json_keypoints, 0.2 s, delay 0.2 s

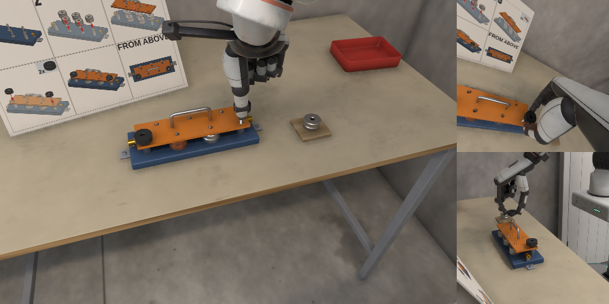R 623 142 103, -1 -1 -100, 91 -41 -1, 16, tips 21 41 177, 21 92 178, 10 64 89, -14 61 79, -31 59 72. Camera 139 359 507, 65 -25 -72, -36 -93 0
{"arm": {"points": [624.4, 143.6, 222.6, 606.5, 149.5, 102.8, 638.9, 134.9, 102.5], "thumb": [21.2, 41.3, 176.6], "index": [21.4, 92.4, 178.0], "middle": [9.6, 63.9, 88.7], "ring": [-14.0, 60.8, 79.5], "little": [-30.9, 59.3, 72.4]}}

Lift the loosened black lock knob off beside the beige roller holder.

{"arm": {"points": [600.1, 118.1, 227.1, 588.7, 121.0, 107.3, 607.6, 112.5, 107.0], "thumb": [22.3, 50.4, 174.5], "index": [23.5, 82.1, 175.9], "middle": [9.6, 64.0, 88.6], "ring": [-14.2, 60.8, 79.3], "little": [-30.2, 58.8, 73.0]}}
